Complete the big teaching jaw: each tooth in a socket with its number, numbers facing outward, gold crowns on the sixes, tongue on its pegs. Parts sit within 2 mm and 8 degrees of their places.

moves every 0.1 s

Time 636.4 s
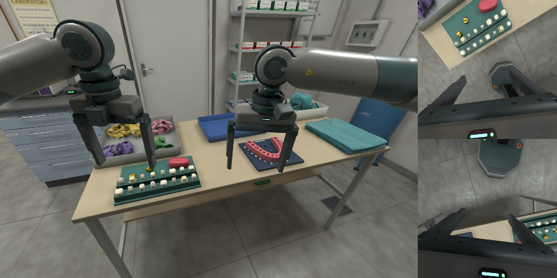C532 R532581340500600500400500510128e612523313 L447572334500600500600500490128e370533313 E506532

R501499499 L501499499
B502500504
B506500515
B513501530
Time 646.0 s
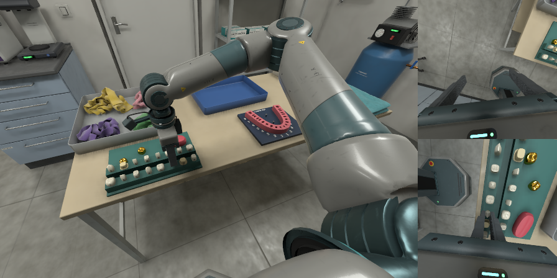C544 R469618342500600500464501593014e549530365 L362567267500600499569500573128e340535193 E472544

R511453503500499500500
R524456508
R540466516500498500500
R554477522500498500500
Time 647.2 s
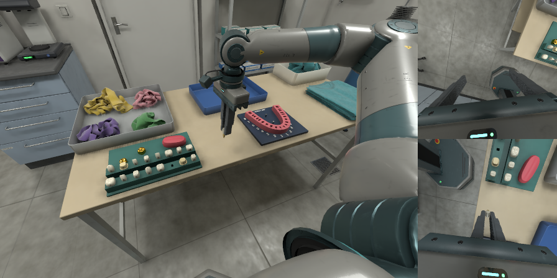C544 R516599362500600499458500591014e603531352 L362567267500600500569500573128e340535193 E472544

R565498531501498499500e548517473
R566497530501498499500
R567498530500498499500
R567499530500498499500
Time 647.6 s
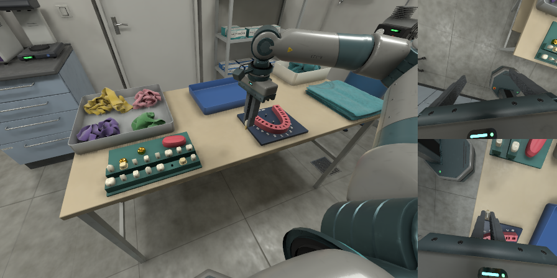C544 R540599374500600500456500590014e619537342 L362567267500600500569500573128e340535193 E472544

R565500529500498499500
R564500529501498499500
R564500529501497499500
R564500529
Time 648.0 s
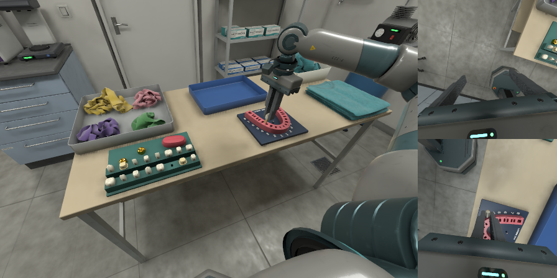C544 R559599383500600499454500589014e629543333 L362567267500600500569500573128e340535193 E472544

R562503528501498499500
R557506527501498499500e513506485
R545512522
R532516516
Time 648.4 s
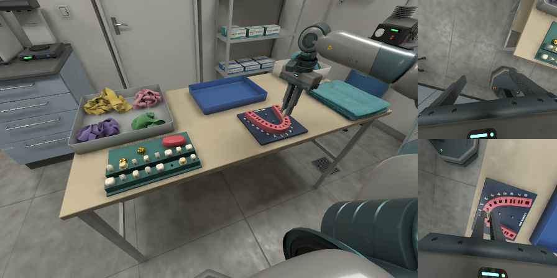C544 R579601392500600499452500588014e634546328 L362567267500600500569500573128e340535193 E472544

R518517508
R509516502
R503513499
R500511498
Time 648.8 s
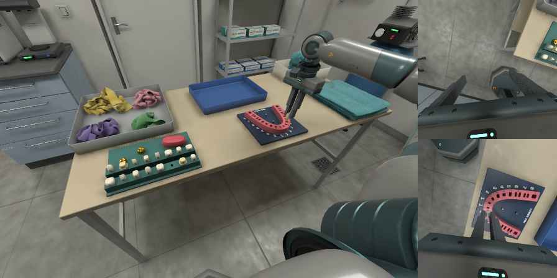C544 R585606395501600500451500587014e635548327 L362567267500600499569500573128e340535193 E472544

R500509498
R500507499
R500505499500500501500
R500503499
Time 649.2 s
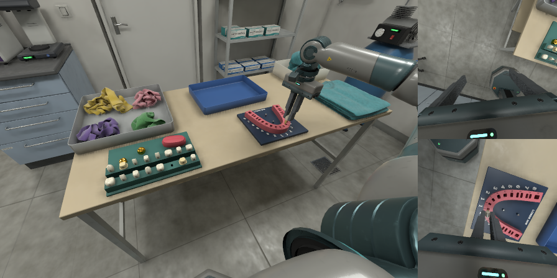C544 R585610395501600500451500587014e636548326 L362567267500600499569500573128e340535193 E472544

hold
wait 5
R499499499
hold
hold
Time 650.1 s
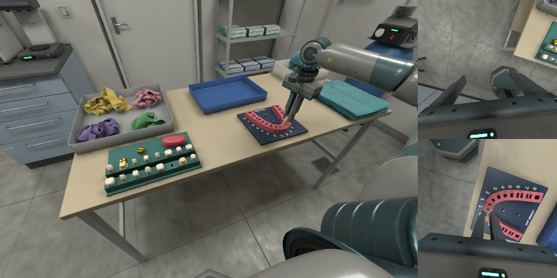C544 R585610395500600500451500587014e636548326 L362567267500600499569500573128e340535193 E472544

R500500499500499500500
R499501499
R499503499
R499505499
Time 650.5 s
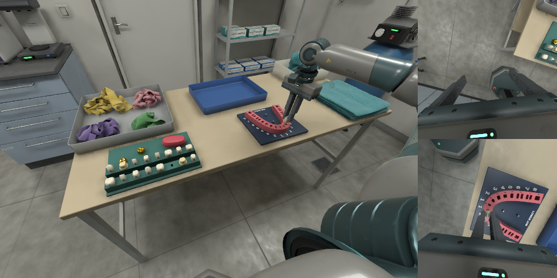C544 R585611395500600500450500587014e636549326 L362567267500600499569500573128e340535193 E472544

R500506499
R500507499
R500507498
R499507498
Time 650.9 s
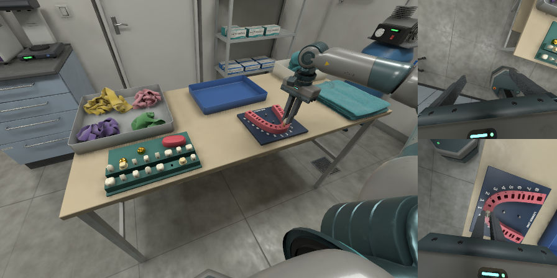C544 R585614395500600500451500587014e636549326 L362567267500600499569500573128e340535193 E472544

R499507498
R499507498
R499507498
R498507497
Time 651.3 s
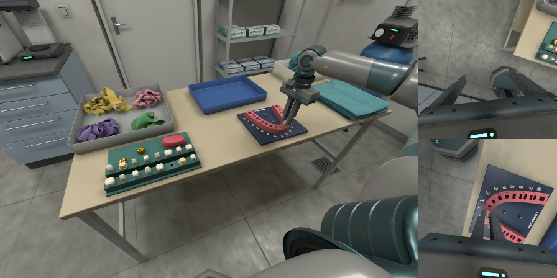C544 R585616395500600500451500587014e636549326 L362567267500600499569500573128e340535193 E472544

R498508497
R498508497
R498508496
R498506496
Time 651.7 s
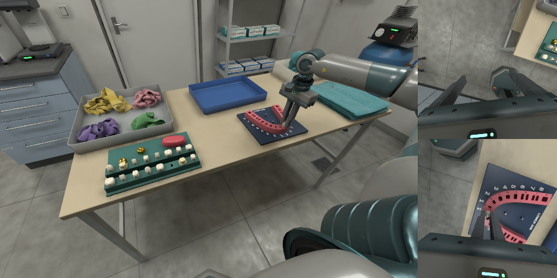C544 R585619395500600501451500587014e636550326 L362567267500600499569500573128e340535193 E472544

hold
R500499499500500500500
hold
hold
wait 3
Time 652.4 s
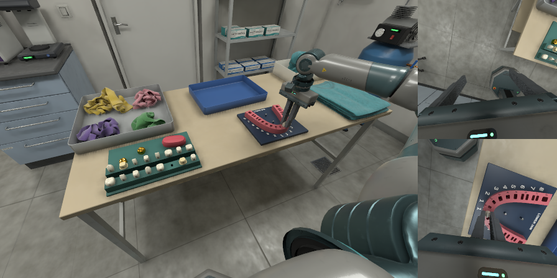C544 R585619395501600501451500587014e636550326 L362567267500600499569500573128e340535193 E472544

R499499499500500500514
R499499499500500500508
hold
hold
R501498499
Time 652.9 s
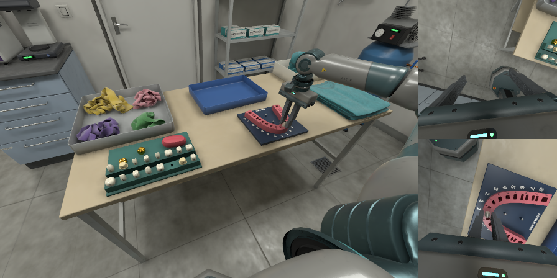C544 R585619395501600501451500587022e636550326 L362567267500600499569500573128e340535193 E472544

R501492499
R500484499
R497475498
R492468496
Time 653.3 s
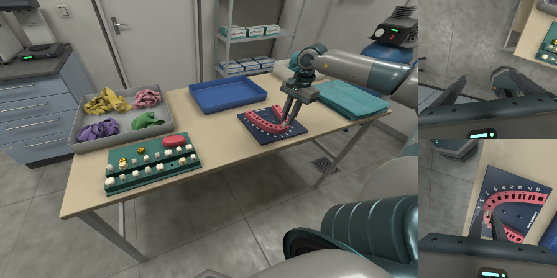C544 R584614395501600501451500587022e636549326 L362567267500600499569500573128e340535193 E472544

R477469492500501500500
R461476487500502500505
R446486483
R436494480500502500500e476485525
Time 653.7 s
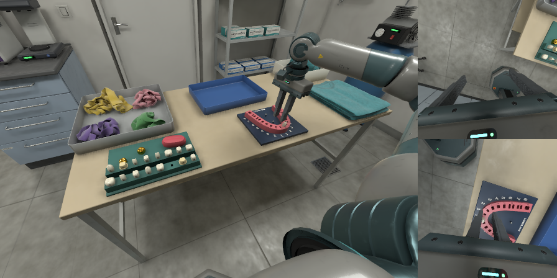C544 R571606391501600501452500588027e633547330 L362567267500600499569500573128e340535193 E472544

R432498478500502500497
R431499476
R431500475500502501500
R431500475500502501500e461485531
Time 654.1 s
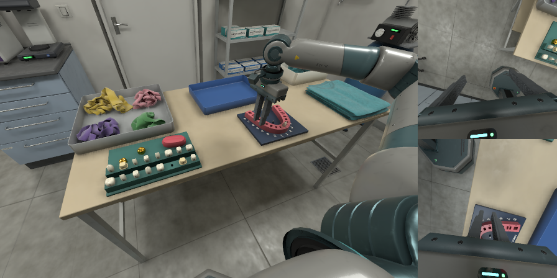C544 R548606384501600501454499589024e623542339 L362567267500600499569500573128e340535193 E472544

R432500475e458484531
R433499476499502501500e454485531
R433498475e450484530
R432497474500502501500
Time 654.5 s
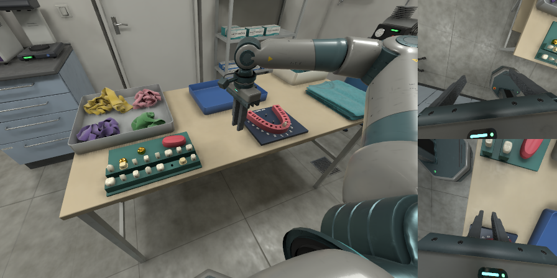C544 R526606376501600501456500590024e609536349 L362567267500600499569500573128e340535193 E472544

R432496473500502501500
R432497473500502501500
R431500474500502501500e435489524
R429502474e430490522
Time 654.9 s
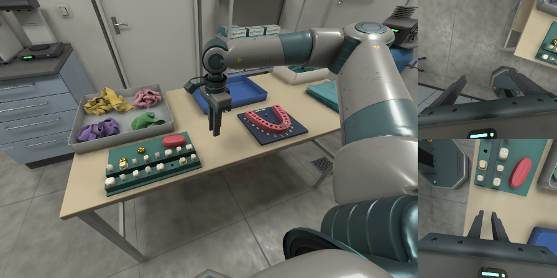C544 R503606368501600501458500591024e589532358 L362567267500600499569500573128e340535193 E472544

R429502476500502501500e429490518
R432500478e431493514
R435499479500502501500e432492509
R436498477500502501500
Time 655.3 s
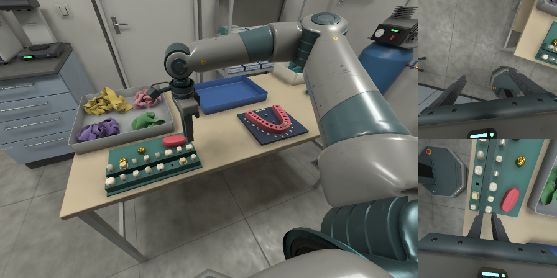C544 R480606360501600501460500592024e566528364 L362567267500600499569500573128e340535193 E472544

R435498476500502501500
R433498477500502501500
R432499476500502501500
R431500476500502501500e427498491
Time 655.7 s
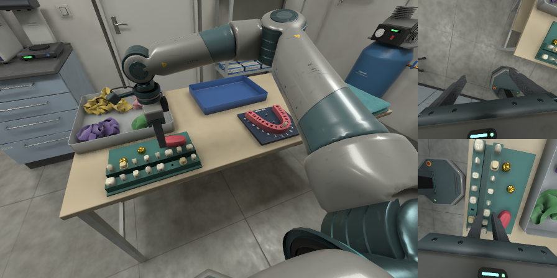C544 R457606353501600501463500593024e543527364 L362567267500600499569500573128e341535193 E472544

R433502475
R438505477500502501500
R451509481
R466512486
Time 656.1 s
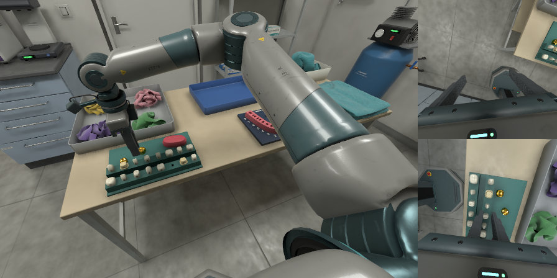C544 R439608347502600500464500593024e521528360 L362567267500600500569500573128e341535193 E472544

R481512493
R492511497
R498509500
R500507500
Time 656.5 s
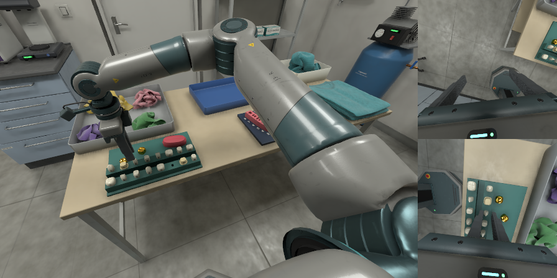C544 R434612345501600500465500594024e516530359 L362567267500600500569500573128e341535193 E472544

R501505500
R501504499
hold
hold
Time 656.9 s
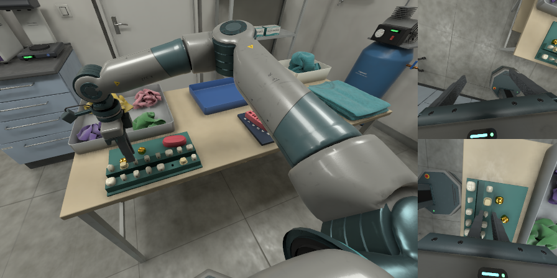C544 R433614345501600500465500594024e516531359 L362567267500600500569500573128e341535193 E472544

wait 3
R502499500
R503499500
hold
R503499500
hold
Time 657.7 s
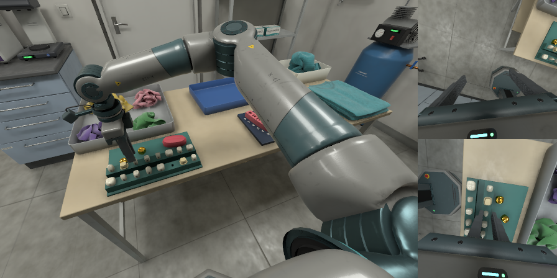C544 R434614345501600500465500594024e516531359 L362567267500600500569500573128e341535193 E472544

hold
hold
R502499498
R504502497
R504510497500500501500
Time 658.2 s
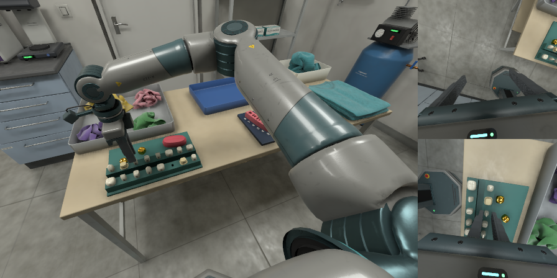C544 R434614344501600500465500594024e517531359 L362567267500600500569500573128e341535193 E472544

R504519498
R503520499
R502514499
R501506500
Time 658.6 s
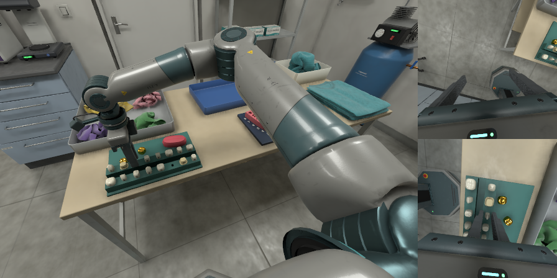C544 R435620344500600500465500594024e517535360 L362567267500600500569500573128e341535193 E472544

hold
hold
R501499499500500500476
hold
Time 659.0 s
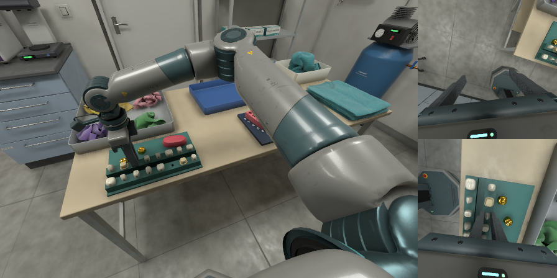C544 R435620344500600500465500594014e517535360 L362567267500600500569500573128e341535193 E472544

hold
hold
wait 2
R501492501
R501483501
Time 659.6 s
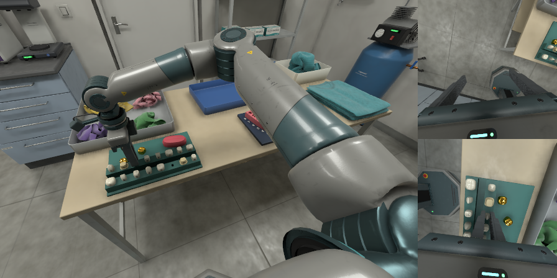C544 R435620344500600500465500594014e517535360 L362567267500600500569500573128e341535193 E472544

R501468501
R502458500
R511454502500501500500
R524458506e523476501
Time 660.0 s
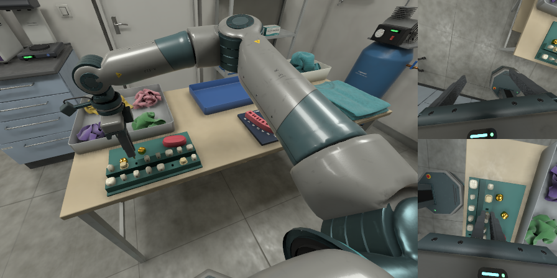C544 R436608345500600500465500594014e519529359 L362567267500600500569500573128e341535193 E472544

R542468512500502500500e540480506
R557477516499502500500e554486509
R566487520499503500500
R570494522
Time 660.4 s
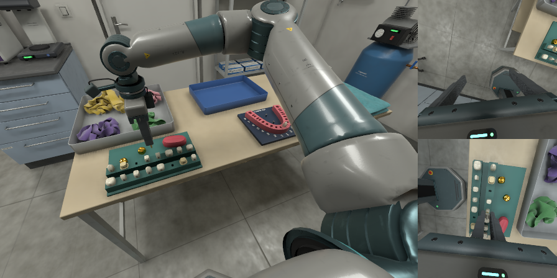C544 R454599350499600500467500595014e536523362 L362567267500600500569500573128e341535193 E472544

R571499523500502499500
R571500524500502499500
R571500524500502499500e568506499
R570499524500503499500e567505495
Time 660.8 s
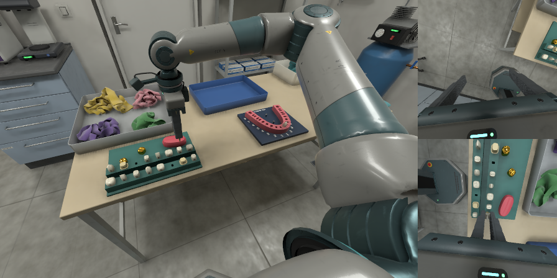C544 R477599359499600500470500595014e560525363 L362567267500600500569500573128e340535193 E472544

R568499523e565506492
R567499522500502499500e563509489
R568499523500502499500e563511486
R569499524500503499500e563513483
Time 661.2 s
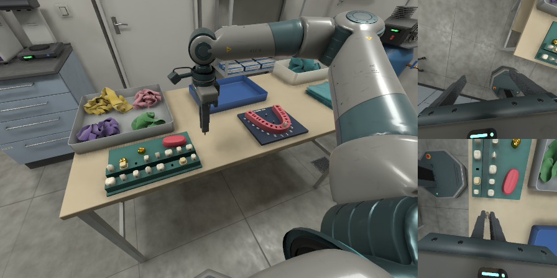C544 R499599366500600500472500596014e582527360 L362567267500600500569500573128e340535193 E472544

R571499524e561514480
R571499523500502500500e559515477
R571499522500502500500e555515475
R570499521500503499500e551515474
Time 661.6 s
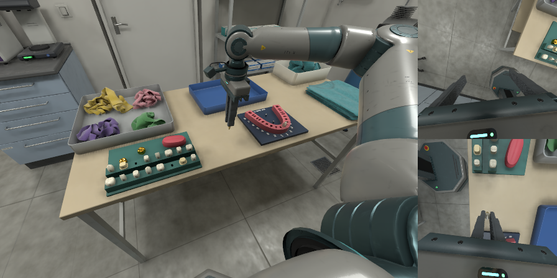C544 R523599374499600500475500597014e603532352 L362567267500600500569500573128e340535193 E472544

R570499520e549516472
R570499520500502499500e545515471
R570500520500502499500
R570500520500502499500
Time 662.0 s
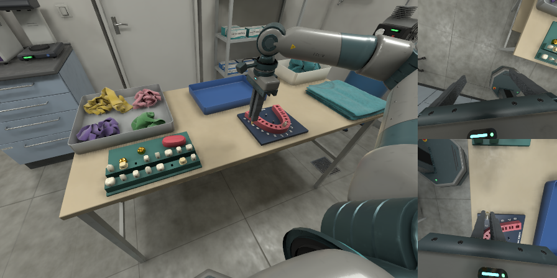C544 R546599381500600500477500597014e619537342 L362567267500600500569500573128e340535193 E472544

R571501521500503499500
R571501521
R567504522501502499500
R561508521501502500500
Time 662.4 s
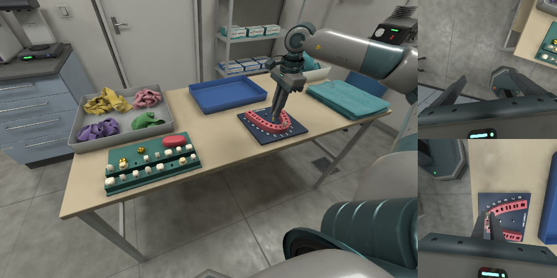C544 R569600389500600500479500598014e630544333 L362567267500600500569500573128e340535193 E472544

R547514517
R532518512
R517518507501501499500
R507516503
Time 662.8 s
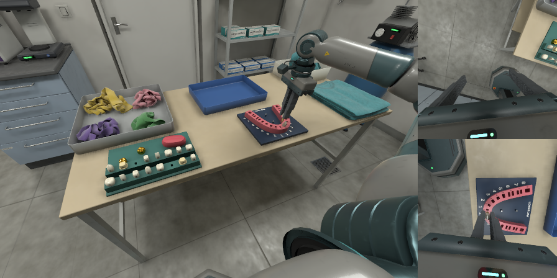C544 R579606393500600500481500598014e634547328 L362567267500600500569500573128e340535193 E472544

R502513501
R500511499
R500509499500500500500
R499506499
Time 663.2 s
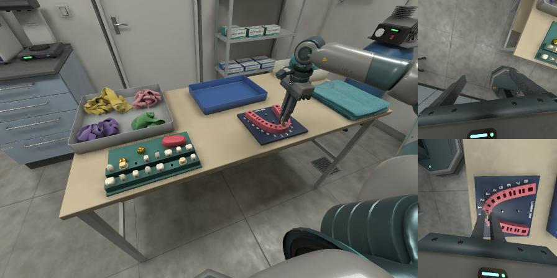C544 R579610393500600500481500598014e634548328 L362567267500600499569500573128e340535193 E472544

R499504500
hold
R500501499
hold
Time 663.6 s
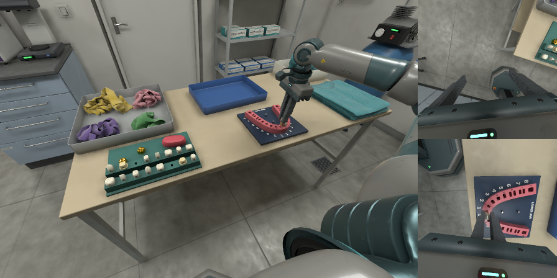C544 R579611394500600500481500598014e634548328 L362567267500600499569500573128e340535193 E472544

hold
hold
hold
hold
R499499499
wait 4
R500500498
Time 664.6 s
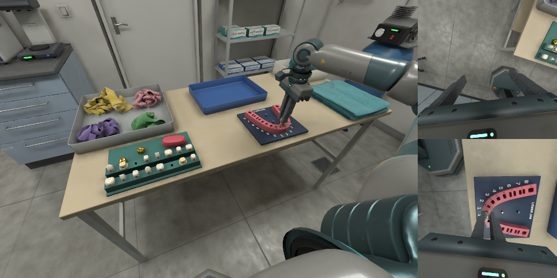C544 R579611393500600500481500598014e634548328 L362567267500600499569500573128e340535193 E472544

R500502497500501500500
R500504497
R500505497
R500506498
